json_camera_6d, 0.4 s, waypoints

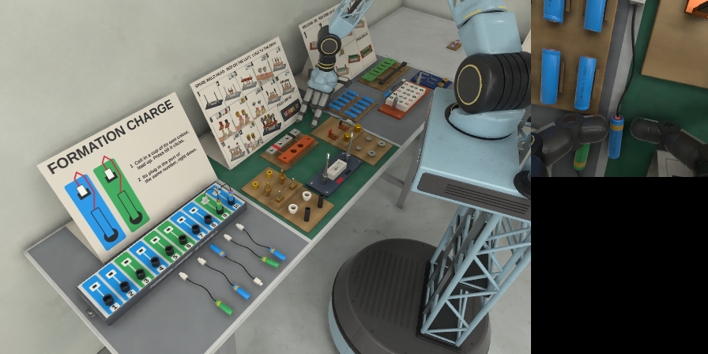R 214 -265 1557, -1 71 70, -52 60 -61, 21, tips 0 -23 157, 30 124 157, 0 21 160, -30 123 159. Base. Camera 915, 1 -71 -70
{"arm": {"position": [0.214, -0.265, 1.557], "rotation": [0.854, 0.368, -0.368, -0.520, 0.597, -0.610], "gripper": 0.021, "thumb": [0.000, -0.023, 0.157], "index": [0.030, 0.124, 0.157], "middle": [0.000, 0.021, 0.160], "ring": [-0.030, 0.123, 0.159]}, "base": [0.000, 0.000, 0.000]}

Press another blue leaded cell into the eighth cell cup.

{"arm": {"position": [0.214, -0.263, 1.560], "rotation": [0.858, 0.363, -0.362, -0.513, 0.600, -0.614], "gripper": 0.021, "thumb": [0.000, -0.023, 0.157], "index": [0.030, 0.124, 0.157], "middle": [0.000, 0.021, 0.160], "ring": [-0.030, 0.124, 0.157]}, "base": [0.000, 0.000, 0.000]}
